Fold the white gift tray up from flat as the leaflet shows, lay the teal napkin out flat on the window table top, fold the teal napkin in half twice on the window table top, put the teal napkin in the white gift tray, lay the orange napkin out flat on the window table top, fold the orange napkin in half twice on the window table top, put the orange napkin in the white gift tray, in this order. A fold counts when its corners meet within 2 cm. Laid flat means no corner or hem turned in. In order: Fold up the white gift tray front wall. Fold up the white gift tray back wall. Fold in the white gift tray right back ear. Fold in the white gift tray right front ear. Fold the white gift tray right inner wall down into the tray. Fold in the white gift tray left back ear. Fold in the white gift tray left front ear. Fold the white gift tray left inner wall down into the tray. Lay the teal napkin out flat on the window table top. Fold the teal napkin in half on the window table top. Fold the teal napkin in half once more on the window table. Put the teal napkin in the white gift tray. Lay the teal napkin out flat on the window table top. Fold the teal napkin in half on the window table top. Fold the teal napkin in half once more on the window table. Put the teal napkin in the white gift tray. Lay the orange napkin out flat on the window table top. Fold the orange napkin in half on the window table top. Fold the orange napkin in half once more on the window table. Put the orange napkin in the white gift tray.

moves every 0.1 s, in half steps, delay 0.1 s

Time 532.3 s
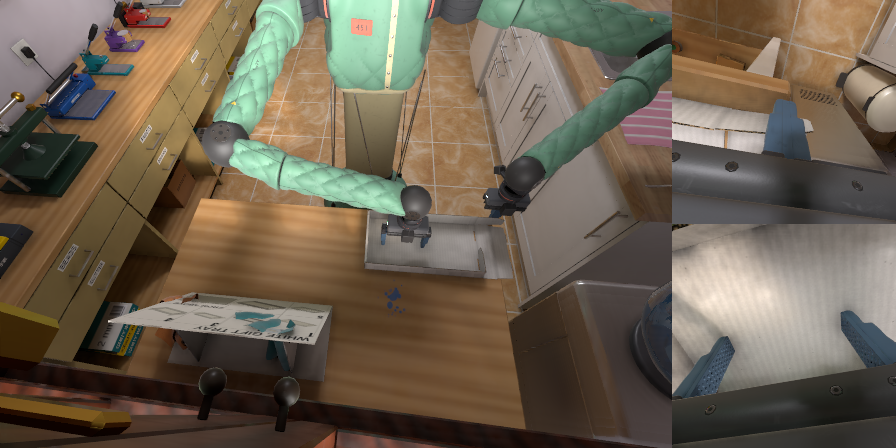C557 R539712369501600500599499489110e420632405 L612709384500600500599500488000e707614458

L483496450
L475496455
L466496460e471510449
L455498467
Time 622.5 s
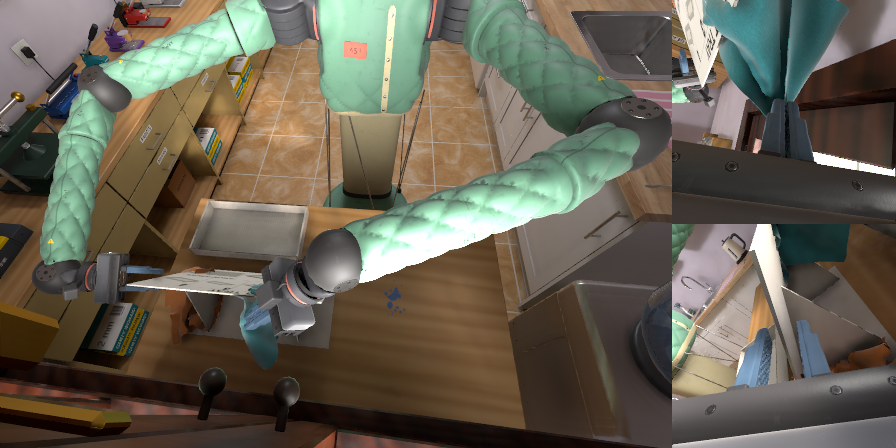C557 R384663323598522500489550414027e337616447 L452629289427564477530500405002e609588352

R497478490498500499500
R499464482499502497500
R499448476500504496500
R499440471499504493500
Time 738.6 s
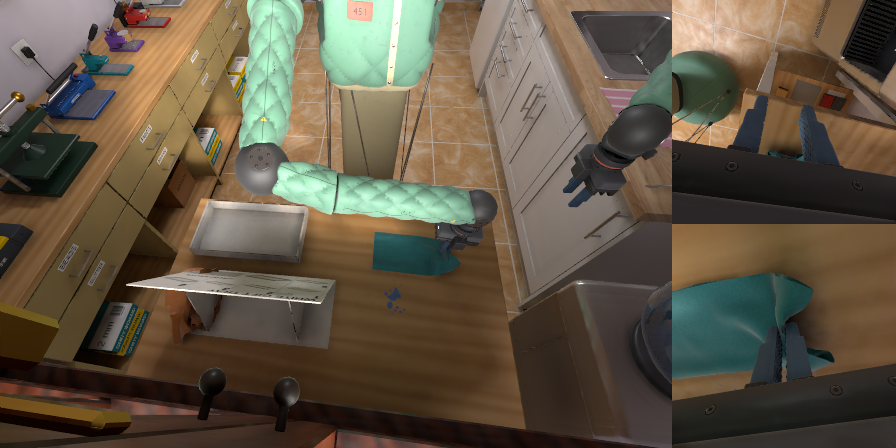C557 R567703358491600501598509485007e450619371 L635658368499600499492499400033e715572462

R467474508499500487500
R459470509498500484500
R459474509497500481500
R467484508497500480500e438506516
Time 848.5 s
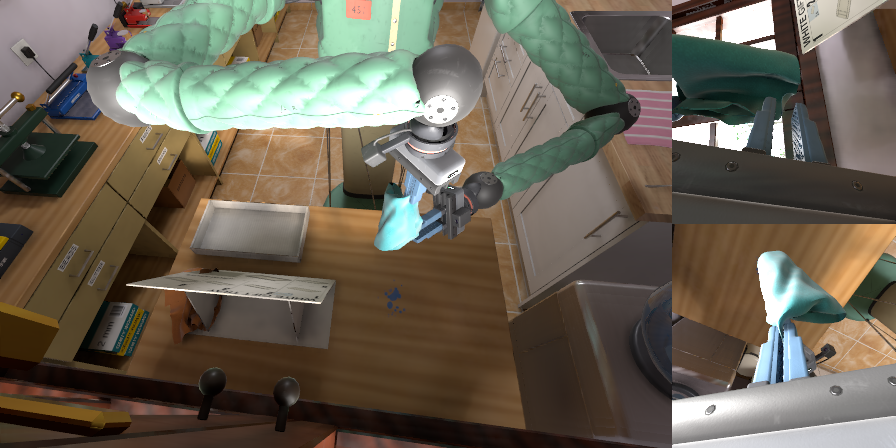C557 R525608336499600501445499584003e407570375 L531639335418492443519590460018e683647434

L491496496
hold
hold
L498496504500500500482
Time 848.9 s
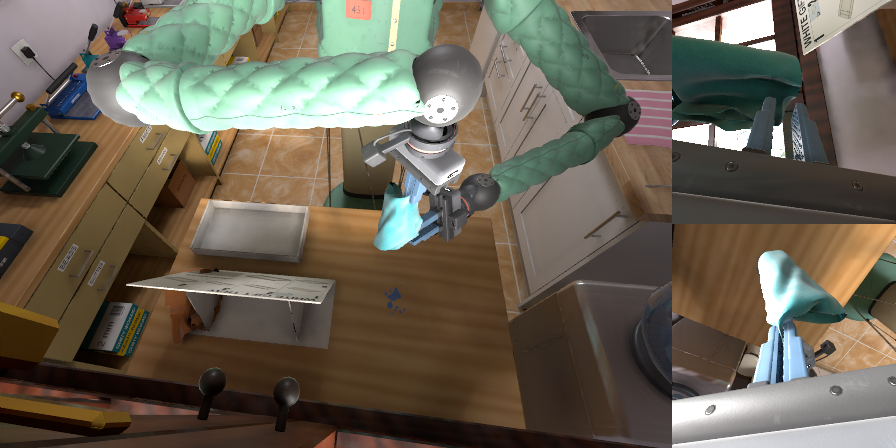C557 R525608336499600501445499584003e407570375 L530639334418492443519590461018e682647431

hold
hold
hold
hold
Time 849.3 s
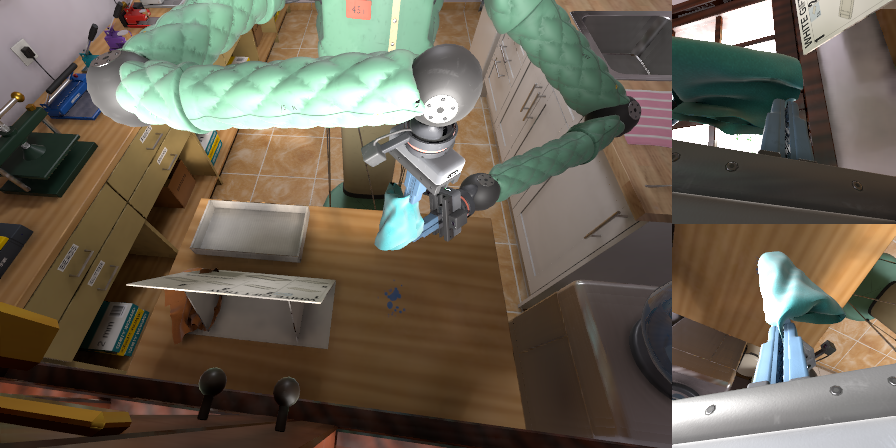C557 R525608336499600501445499584003e407570375 L530639334418492443519590461002e682647431

hold
hold
hold
hold
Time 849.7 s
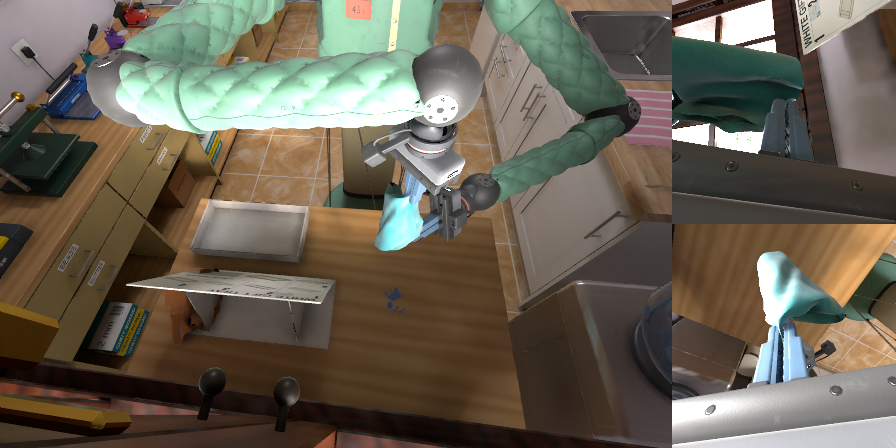C557 R525608336499600501445499584003e407570375 L530639334418492443519590461002e682647431

hold
R498498504500498500525
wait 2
R497496503
R490494504499502497500 L499494502500504500500
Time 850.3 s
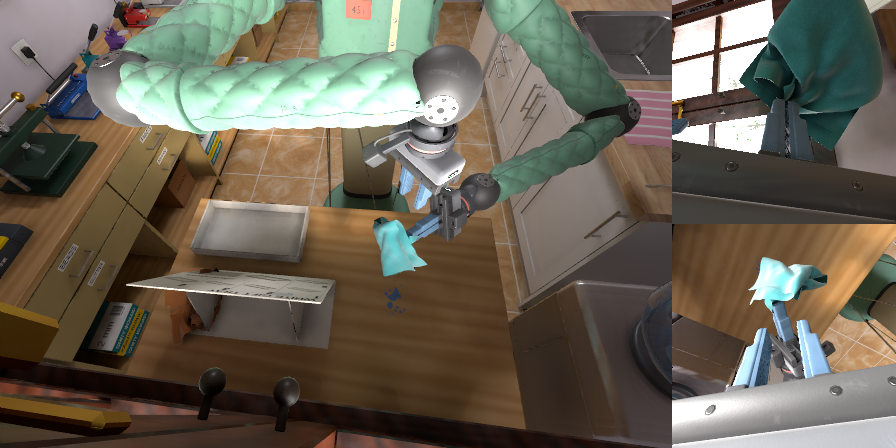C557 R525608336499600501445499583028e407570375 L530639334418492443519590461002e682647431

R475494509498504495500 L501490503499510497500
R456492512499506491500 L501484503500516496500
R440490515500508485505 L501480503500522494500
R430490517500508483504 L500476504502528494500e504476480
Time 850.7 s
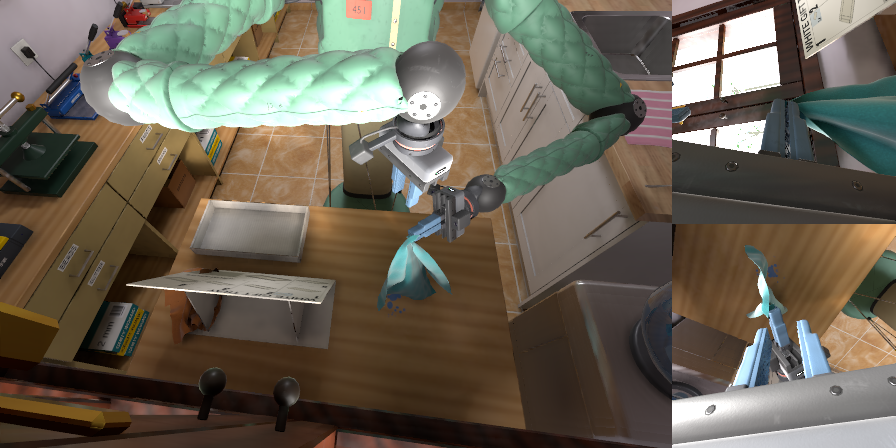C557 R520607337503600500447501585028e401572378 L530638334415494449518590459002e683644429

R427492520500508483500 L502474505500530494500
R436492519500510483500 L504476506500528494500e497486480
R447498519501510481500 L504474506500528496500
R461504517499510480500 L505476504502524496500
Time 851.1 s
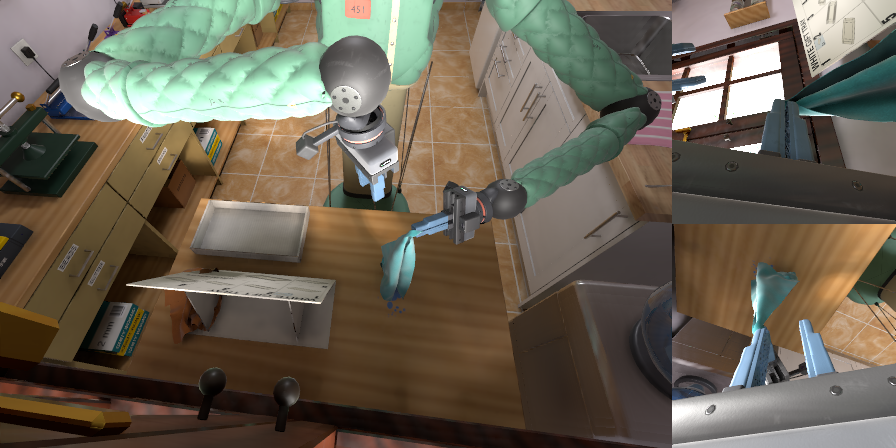C557 R506606341515599499453508588032e383577388 L531633334406498467513589457002e685638426

R475516514500512478500 L503482503502520496500
R484522513501512477500e459542537 L501486503500512494500
R488526514501512477500 L499486502502508490500
R486522514499514476504 L499484502502506484500
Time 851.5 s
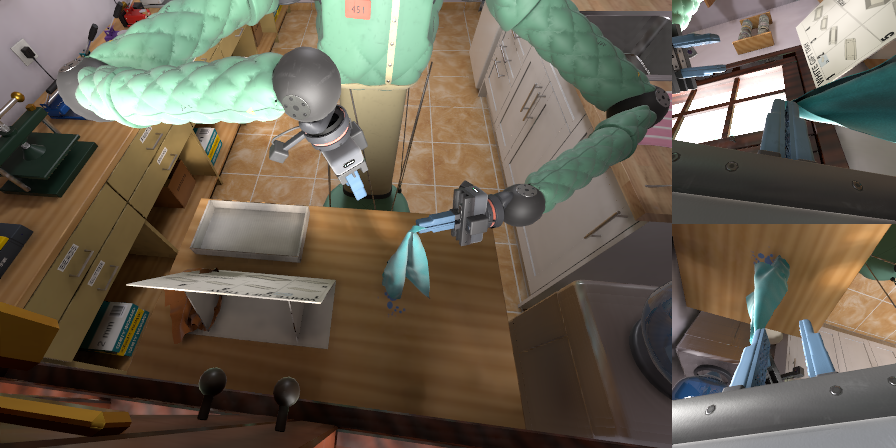C557 R500609344531595498463514592032e372585397 L532630334402501481510589456002e686634423

R486522514499514476500 L502482501503506476500e508432458
R487522516501512477500 L503480499505506472500
R488522514501512477497 L503480499506506470500
R486522514499512476500 L503480499506508470500
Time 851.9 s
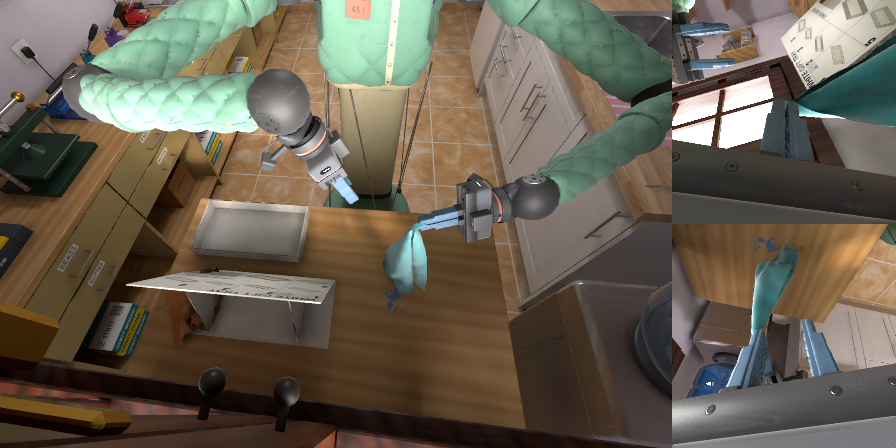C557 R498615346546589494475520595036e364593407 L532626334403517485522588458002e689619416

R486522514499512476500 L503480499506508470500
R486522514499514476500 L503478499505506472500
R487522512499514476500 L502478501505506472500
R488522513501512477500 L504480502506508470500
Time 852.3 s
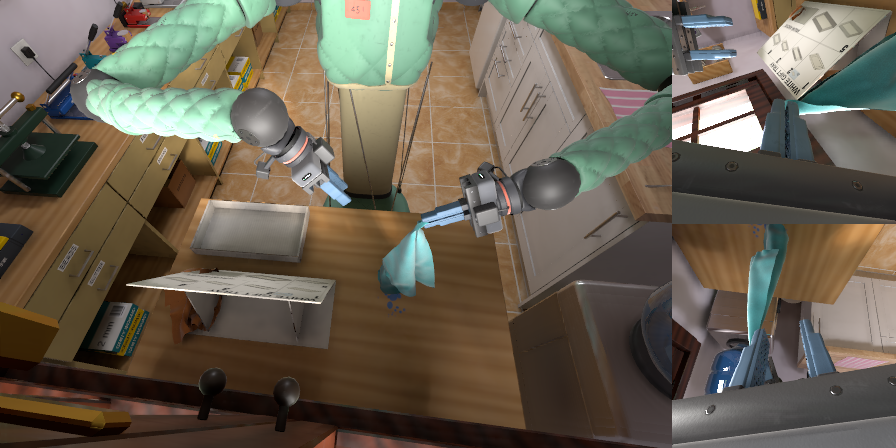C557 R495620348560579488488524596033e356602418 L533623333408538491538584460002e689605409

R488522513501512477500 L504480502504508469500
R486524514499512476500 L506478502504506469500
R485522516499512476500 L504478502506506470500
R486520514499514476500e480526550 L504476500506508470500
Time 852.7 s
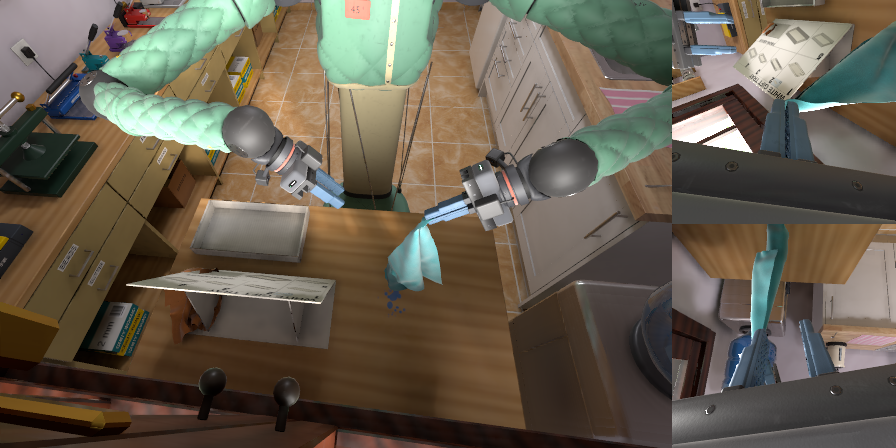C557 R493626351571568482501524597033e350610429 L534619333418557497553575461002e686596402

R489524511499514476500 L506476500503508471500
R494528509499512476500 L507476499500508472500
R501530507501512477500 L504478500496508473500
R507532505501512477500 L504478500494510472500
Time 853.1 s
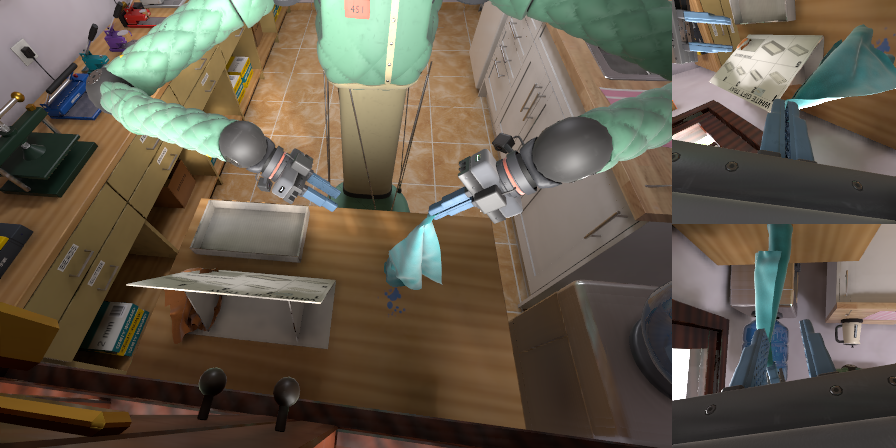C557 R491631353580554475515524596033e346615440 L536614332432573503566563459002e682589395

R509532504499514476500 L505476498494510472500
R509532504498514478500 L505476498494510472500e463464459
R509532506499514476500 L505474498495510470500
R507532505499512476500 L505476498494510472500
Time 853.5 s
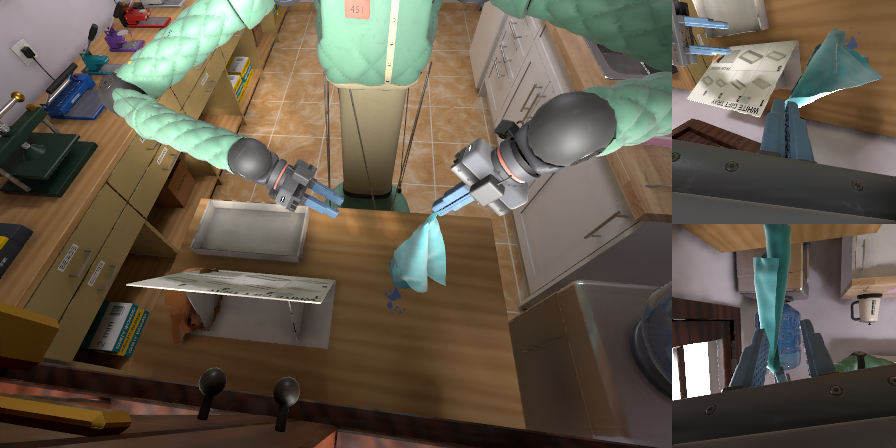C557 R493639353585540467527520594033e345623448 L536610331448585504574547452002e676582388

R507532505501512477500 L505476498494512472500
R509532506501514477500 L507476499494512472500
R510532506499514476500 L507474499494510472500
R510532506498514478500 L508472497494510472500
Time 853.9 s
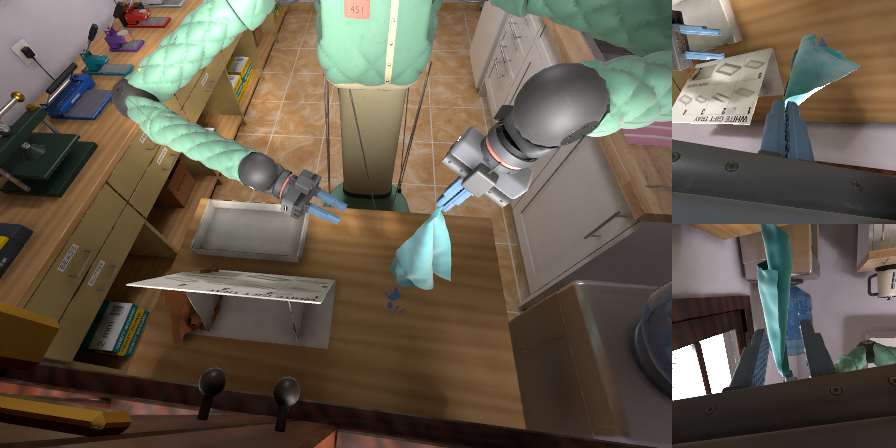C557 R494646353587525459539514591033e347631454 L537606331467594504577530444002e669575381

R511530505498512478500 L507474499494510472500e459452468
R511530505500512478500e526558521 L507476499494510472500e461446473
R507528505500512478500e534578533 L505476498493510475500
R507524505499510482500 L505480498496508479500
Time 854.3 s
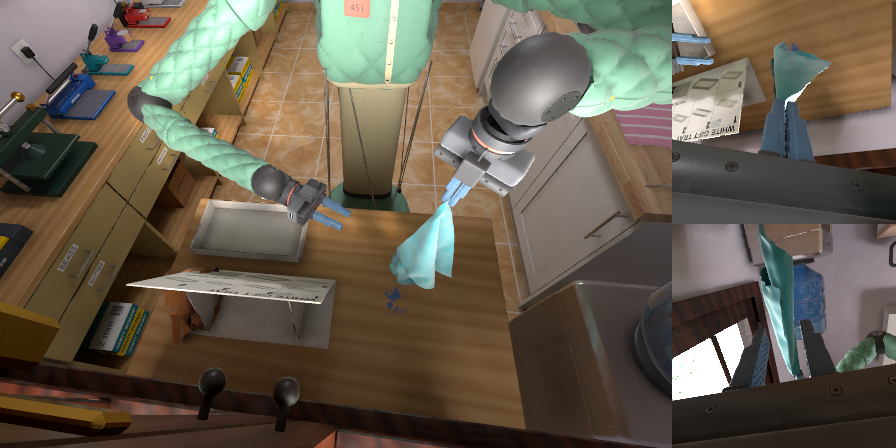C557 R496653354586510450549507587033e350641460 L539600330487599502577511437002e662564376

R507514503499508487500 L503480497496506483500
R505510504499506491500 L504488500498504488500
R503504503500504496500
hold
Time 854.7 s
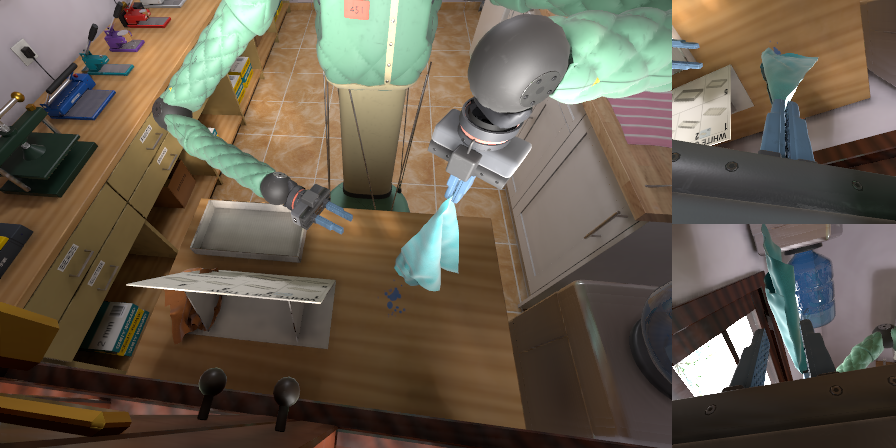C557 R496658354584501445555501584033e357656469 L539597329500600499575500434002e658559373

hold
hold
hold
hold
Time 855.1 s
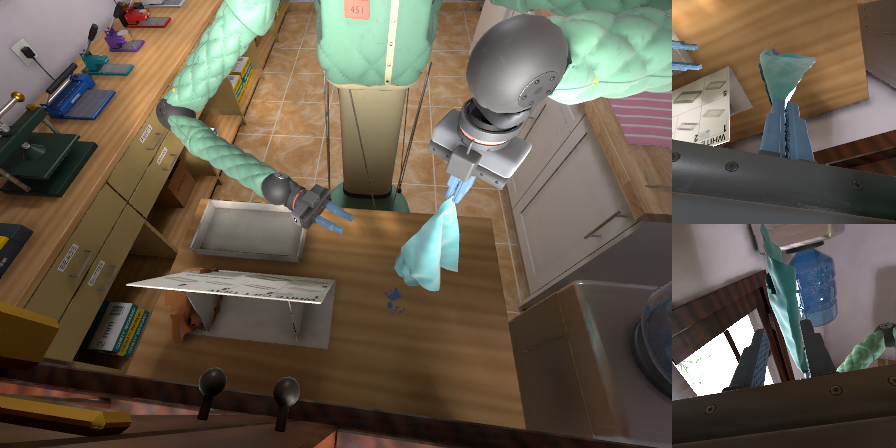C557 R496658354583500445555501583033e358657470 L539598329500600500575500434002e657559373

R504494502
R506494502 L503498503
L503498503
hold
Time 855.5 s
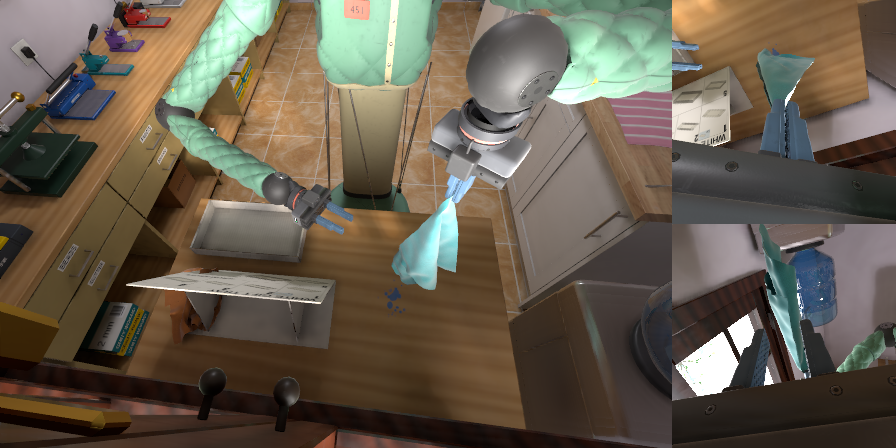C557 R497658354583500445555501583033e357657469 L539597329500600499575500434002e657559373

hold
hold
hold
hold
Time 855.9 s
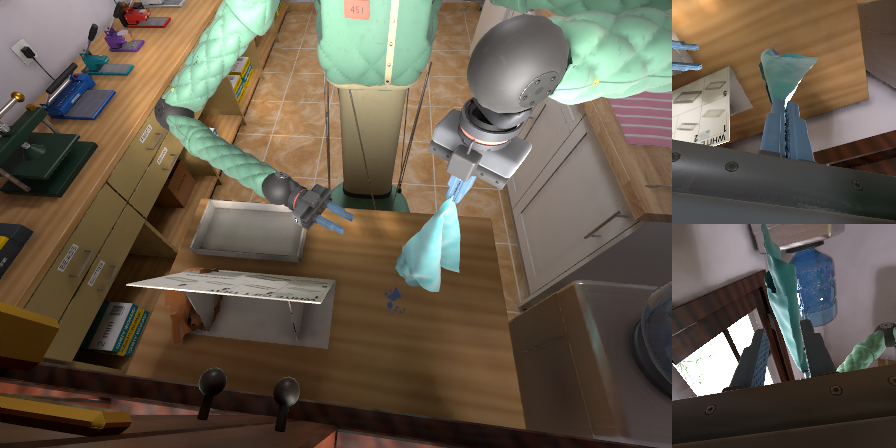C557 R497658354583500445555501583033e357656469 L540598329500600500575500434002e657559373

hold
hold
hold
hold
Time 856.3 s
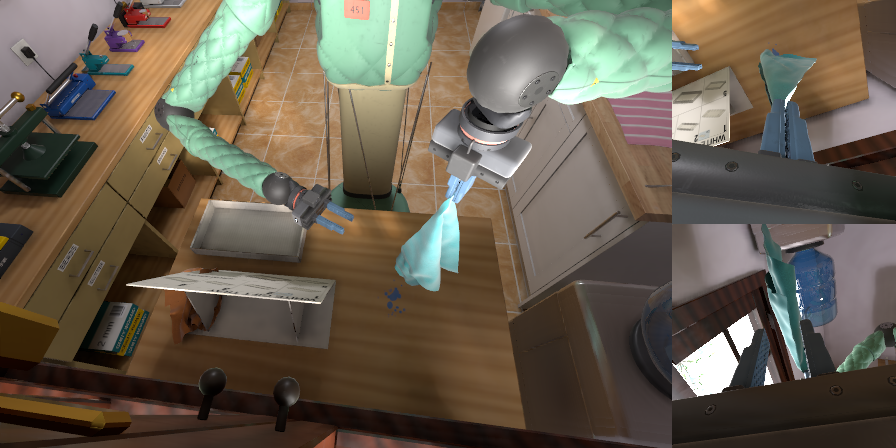C557 R497658354583500445555501583033e357656469 L540598329500600500575500434002e657559373

hold
hold
hold
R504496502 L502496501498492499500
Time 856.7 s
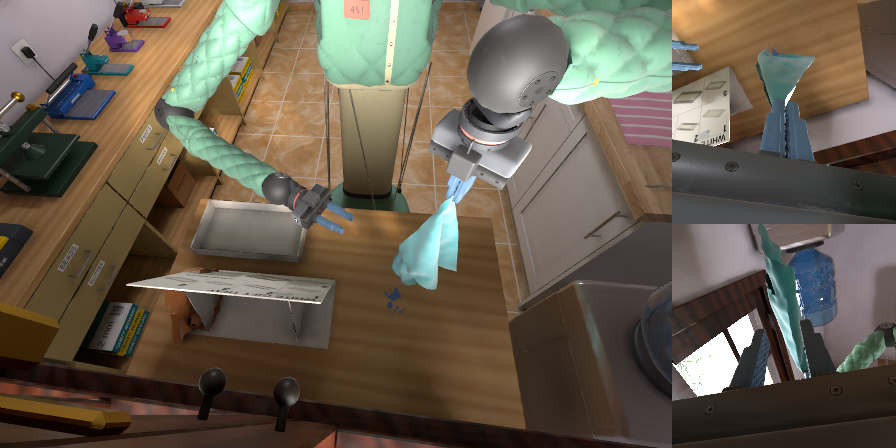C557 R497658354583500445555501583033e357656469 L540598329500600500575500434002e657559373

R508498501 L504496502498482499500
R513498499500502500500 L504498500500472500500
R516498498 L507498499500466500500e496496498
R515494495e497476460 L507498499500464500500
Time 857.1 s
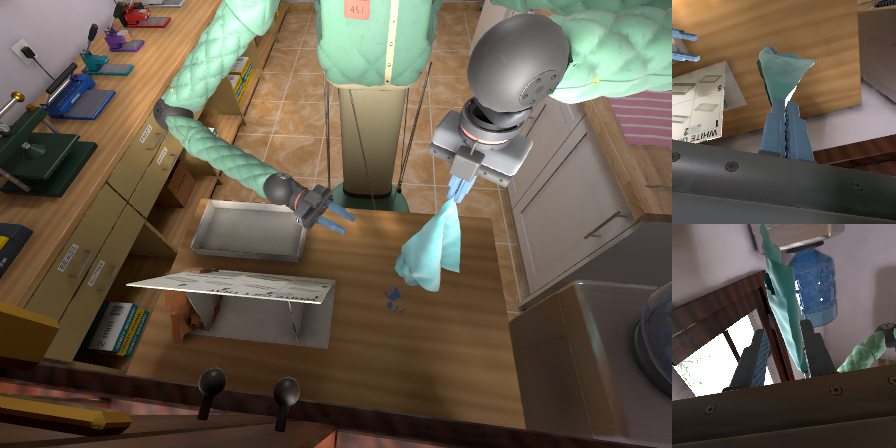C557 R498658354583500444556501583033e357655467 L540598329500600499582499443002e658559374

R516496498500502500500 L507496499500464500500
R516492498e495466453 L507496499500462500500
R514496497 L506498500500462500500
R512494496500502500500 L507496499500464500500
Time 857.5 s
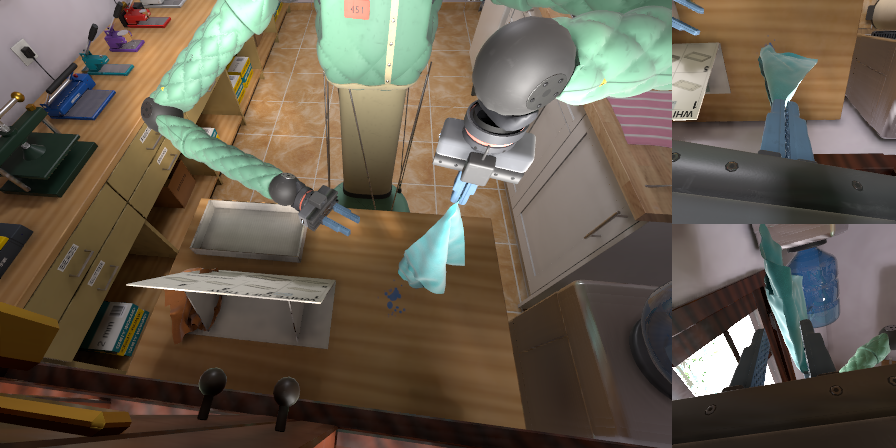C557 R501658353582500443557501582033e354647458 L541598327501600499595499467002e658557374

R516496498 L507498499500464500500
R516494498 L507496499500462500500
R516498498499502502500 L507498499500462500500
R514498497 L507496499500462500500
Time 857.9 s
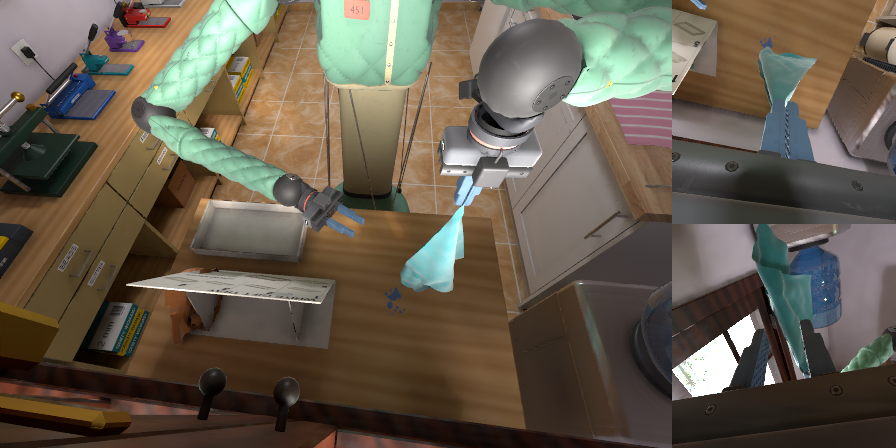C557 R504658352582500442558501582033e354642451 L543598326501600500600499494002e659557375

R516498498 L505496498500464500500
R516498498502502501500 L504496500499464502500e494496498
R514496497 L506498500499464502500
R514494497500502500500 L507496499500462500500
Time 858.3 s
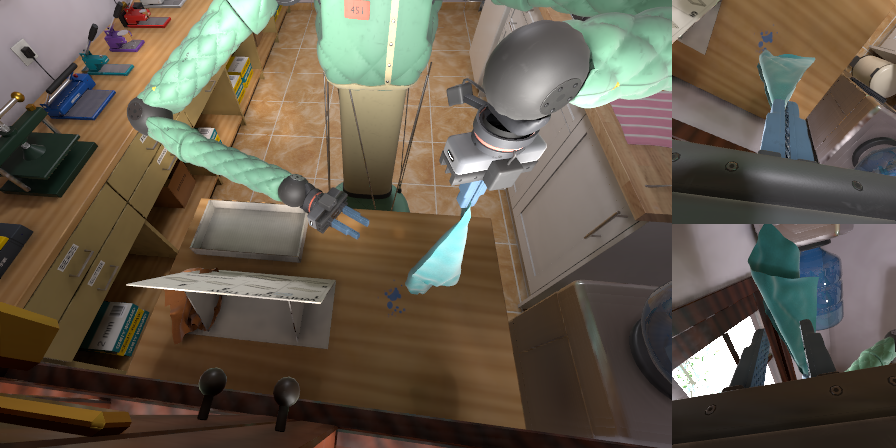C557 R507659351581501441559501581033e354638445 L544598325501600500598499522002e660556375

R513496499 L505496498500464500500
R514496497500502500500 L505496498498464499500
R514496497 L505498498498462499500
R514496497500502500500 L504498500500462500500
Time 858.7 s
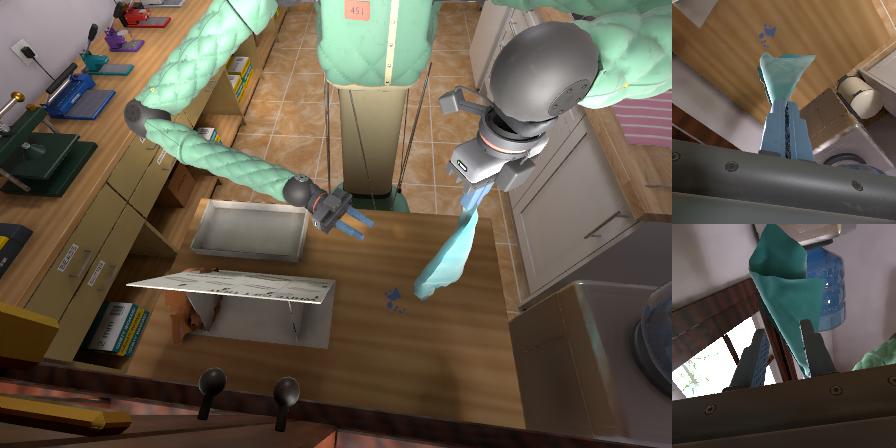C557 R509658349580501440560501580033e356637440 L545598325501600500588499547002e661556376

R514498497 L504498500500462500500
R515496495500502500500 L505496498500464500500e495496496
R515496495 L505496498500464500500
R515496495497502501500 L504496500500462500500
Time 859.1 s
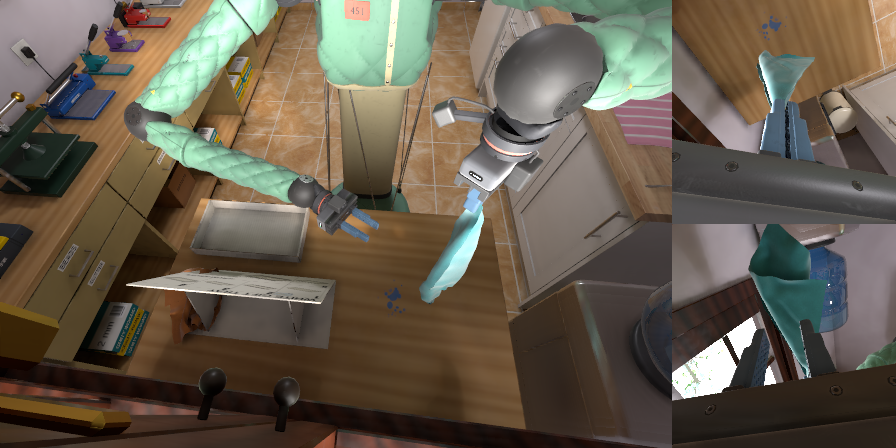C557 R512658348579501439561500579033e357636437 L546598324501600500572499570002e661555377

R514498497 L504498500500464500500
R512496496500502500500 L504496500500464500500
R512496496 L504496500500462500500
R514496497500502500500 L504496500500464500500e495496496
